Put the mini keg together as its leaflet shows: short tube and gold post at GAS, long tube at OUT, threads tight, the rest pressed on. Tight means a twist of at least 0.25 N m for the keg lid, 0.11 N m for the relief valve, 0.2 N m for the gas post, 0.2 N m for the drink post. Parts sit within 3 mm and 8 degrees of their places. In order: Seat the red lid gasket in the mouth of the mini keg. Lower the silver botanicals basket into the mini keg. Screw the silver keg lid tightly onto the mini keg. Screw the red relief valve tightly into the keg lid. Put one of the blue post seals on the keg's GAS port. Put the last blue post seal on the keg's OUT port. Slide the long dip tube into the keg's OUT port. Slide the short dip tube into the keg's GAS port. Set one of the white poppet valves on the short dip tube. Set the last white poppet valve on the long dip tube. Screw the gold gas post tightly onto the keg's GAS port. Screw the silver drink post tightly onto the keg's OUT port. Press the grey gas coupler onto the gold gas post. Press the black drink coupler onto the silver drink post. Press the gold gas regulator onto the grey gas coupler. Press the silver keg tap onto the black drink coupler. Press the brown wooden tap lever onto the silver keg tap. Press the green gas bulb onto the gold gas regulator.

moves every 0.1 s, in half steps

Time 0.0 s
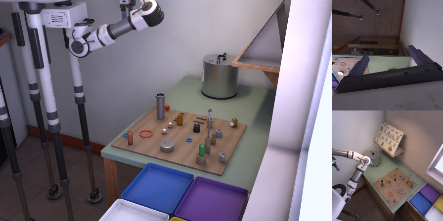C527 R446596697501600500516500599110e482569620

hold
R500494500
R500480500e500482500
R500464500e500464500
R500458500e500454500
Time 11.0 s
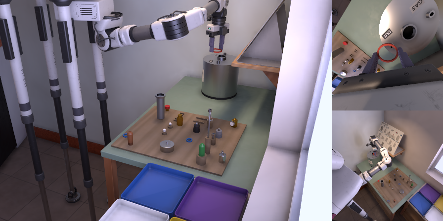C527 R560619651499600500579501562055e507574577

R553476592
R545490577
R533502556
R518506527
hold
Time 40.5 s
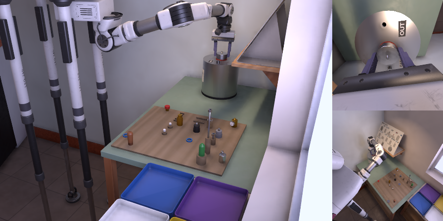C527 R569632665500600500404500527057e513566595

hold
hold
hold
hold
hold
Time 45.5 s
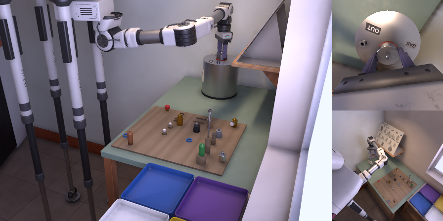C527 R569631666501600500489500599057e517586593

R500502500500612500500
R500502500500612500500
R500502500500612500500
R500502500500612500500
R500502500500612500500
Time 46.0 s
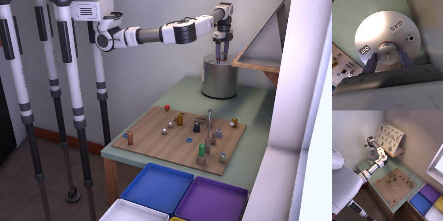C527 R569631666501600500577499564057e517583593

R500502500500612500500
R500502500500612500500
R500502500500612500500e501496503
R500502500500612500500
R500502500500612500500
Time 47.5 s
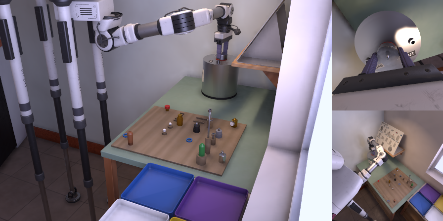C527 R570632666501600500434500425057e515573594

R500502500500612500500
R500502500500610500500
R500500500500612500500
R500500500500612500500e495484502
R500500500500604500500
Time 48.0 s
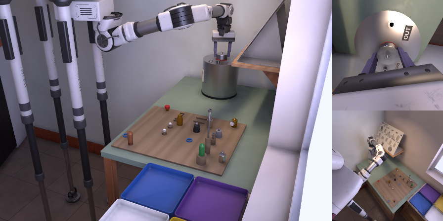C527 R569632665500600500401500514057e514568595

R500500500500568500500
hold
hold
R500500500500500500500
hold
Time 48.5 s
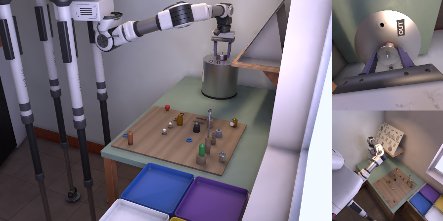C527 R569632665500600500406500534057e513567595

R500500500500500500514
R500500500500500500507
hold
hold
hold
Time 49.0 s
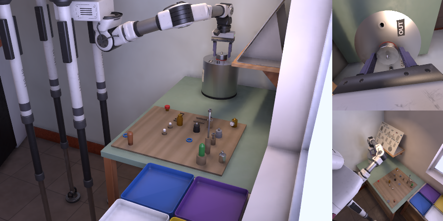C527 R569632665501600500406500534064e513567595

hold
R500500500500492500500
R500500500500456500500
R502500501500418500500
R502500501500396500500
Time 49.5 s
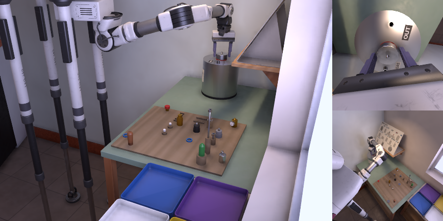C527 R570632666501600500400501496064e514568594

R500502500500390500500
R500500500500388500500
R500500500500390500500
R502500501500390500500
R502500501500390500500
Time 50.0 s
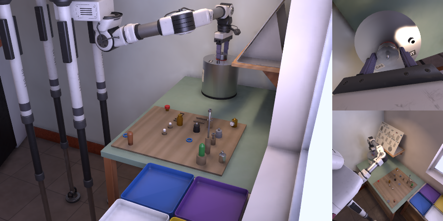C527 R570632666500600500440500420064e515573594

R500502500500390500500
R499500502500390500500
R500500500500388500500
R499500502500396500500
R502500501500434500500
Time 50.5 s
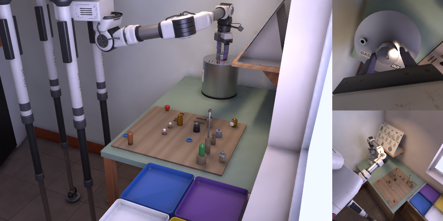C527 R570632666500600500538500408064e516577593

R500500500500474500500
R500500500
R500500500500500500495
hold
hold
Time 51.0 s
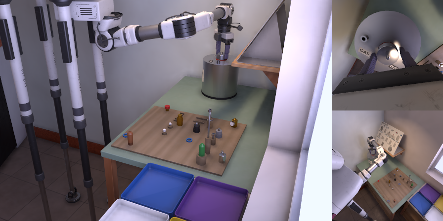C527 R570632666500600500543500410064e516578593

hold
R500500500500500500495
R500500500500500500495
R500500500500500500495
hold
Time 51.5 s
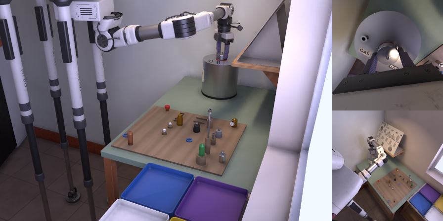C527 R570632666500600500543500410057e516577593

R500500500500508500500
R500500500500544500500
R500500500500586500500
R500500500500608500500
R500500500500614500500e496490498
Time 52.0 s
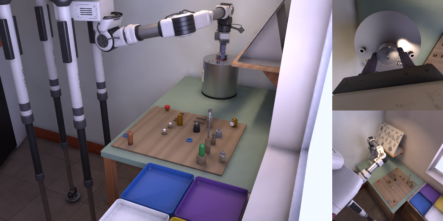C527 R570632666500600500485500401057e516575594

R498500499500614500500
R498500499500614500500
R498500499500614500500
R500500500500614500500
R500500500498614499500
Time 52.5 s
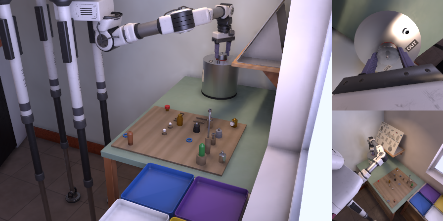C527 R570632665500600500413500452057e515571594

R500500500498606499500
R499500502500572500500
R500502500501532498500
hold
hold
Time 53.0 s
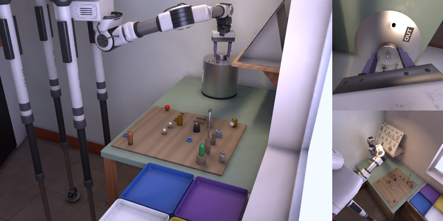C527 R569632666501600500400501500058e514568594

R500504500500514500500
R500506500500526500504
R500506500500522500500
R500504500500512500500
hold
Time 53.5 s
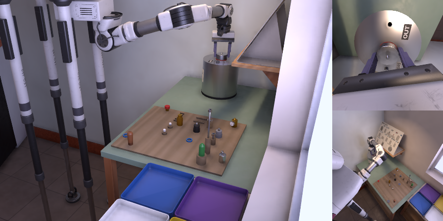C527 R569632666501600500401501512057e514568595

hold
hold
hold
R501504498500522500492
R500504500500540500500
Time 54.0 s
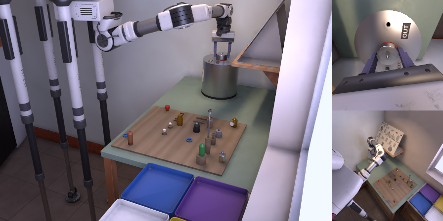C527 R569632666501600500401501517057e514567595

R500504500500536500500
hold
hold
hold
R501504498500504500515
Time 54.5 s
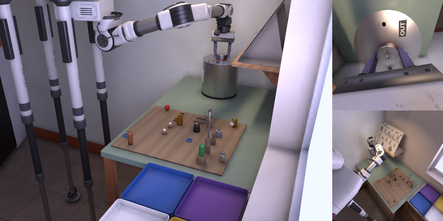C527 R569633666501600500405501530057e513567595

R501504498500504500510
hold
hold
R500498500
hold
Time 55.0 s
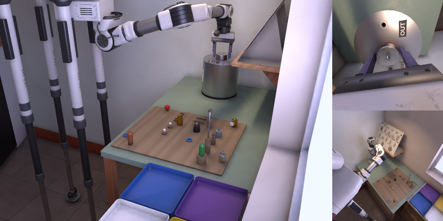C527 R569633665501600500405501532067e513567595

hold
hold
R500472500
R497442496500498500476
R479424483500484500500
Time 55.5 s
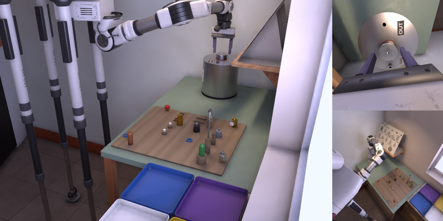C527 R569625665501600500405501530067e512564595

R458430464500466500500e475486450
R437452443500448500500e470510421
R427480431499436502500e462518408
R420504428499426502500e456520407
R419518429499420502500
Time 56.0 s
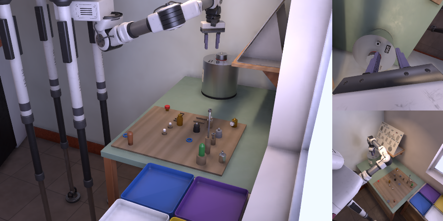C527 R551618650501600500402501478043e503564577

R421528430499414502500
R426534433499412502500
R429540436499414502500
R430544439499414502500e446536434
R430546442501414503500e442538436
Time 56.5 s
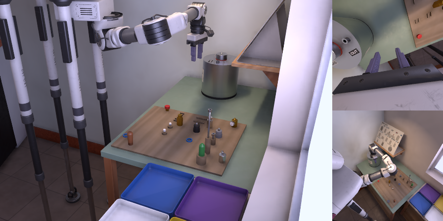C527 R532628634501600500445500417043e489573557

R434550443499414502500e441548438
R436554444500414500500
R438560445499414502500
R438564445499414502500
R437570447499416502500
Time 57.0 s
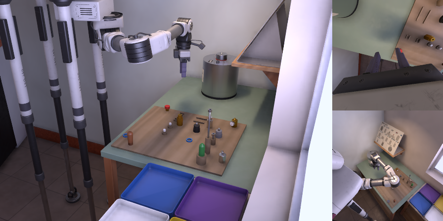C527 R515643620500600500518500402043e473587543

R438574450500420500500
R441578451500424500500
R445582453500430500500
R449582458500442500500
R462570468500464500500
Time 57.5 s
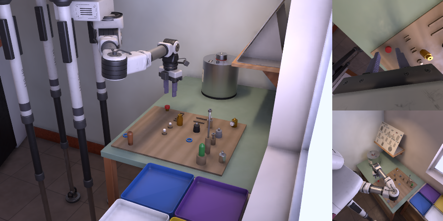C527 R501663609500600500570500429043e451599535

R476552481
R488528492
hold
hold
hold
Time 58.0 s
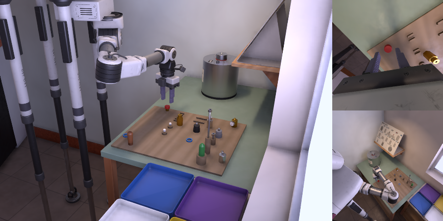C527 R499668607500600500572500431043e446602534

hold
R501500498
hold
R503500499
hold
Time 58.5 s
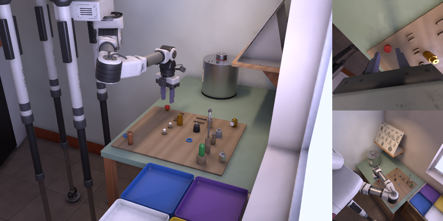C527 R499668607500600500572500431043e446602534

hold
hold
R498522499
R498542499e502526505
R498544499e500528504
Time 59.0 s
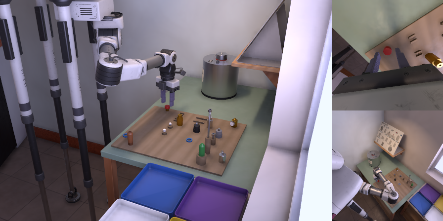C527 R499672607500600500572500431043e446604534

R500530500e499518502
R498518499e499510502
R500510500
R500506500
R500502500
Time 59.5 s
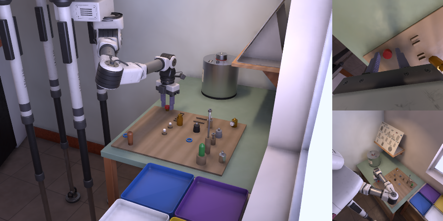C527 R499677607500600500572500431043e446607535

hold
R500500500499500502468
hold
hold
hold
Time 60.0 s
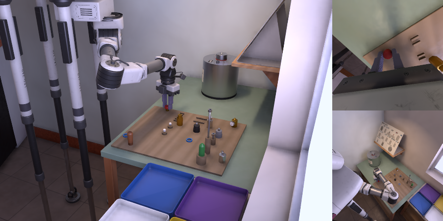C527 R499677607499600500572500431025e446607535

hold
hold
hold
hold
R504476502500498500500
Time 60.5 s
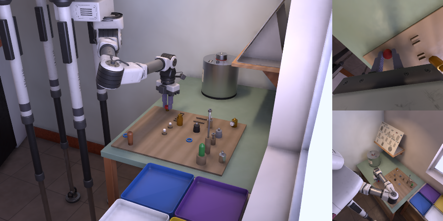C527 R499677607499600500572500431024e446607535

R510450507501494498500
R527428522501474498500
R542416536500452500500
R552412548499436502500e591456522
R555414556500428500500
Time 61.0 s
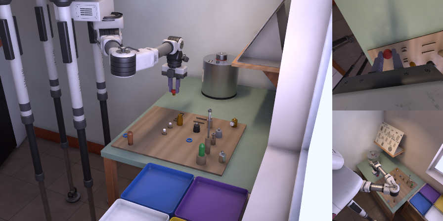C527 R508657615500600500592500461024e459598537

R555418560500420500500
R555420565500416500500
R556424567502412501500
R556426567502410501500
R557430566501410498500
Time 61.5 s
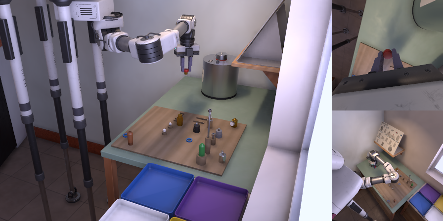C527 R521639629500600500596500528024e482588548

R560432565501410498500e575484561
R562436564500410500500e566460565
R565438563500410500500e558448568
R570438563501410498500e551448569
R572440562501410498500e548452575
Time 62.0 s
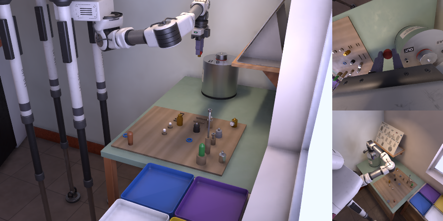C527 R540621647500600500539500592024e499578565

R579442561501414498500e548464579
R583448558501418498500
R587456558500422500500
R590468557498430499500
R583496549499446497500
